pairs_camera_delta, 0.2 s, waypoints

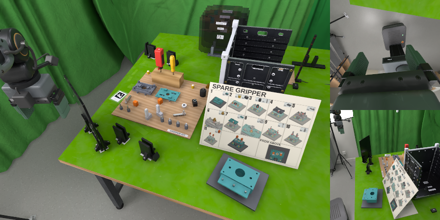R -321 2 573, 7 70 71, 100 -2 -8, 94. Base. Camera 851, -7 -70 -71

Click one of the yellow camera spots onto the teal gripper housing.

position x=+0 y=+0 z=+0 | base forward=+12 left=+0 turn_left=-0.3
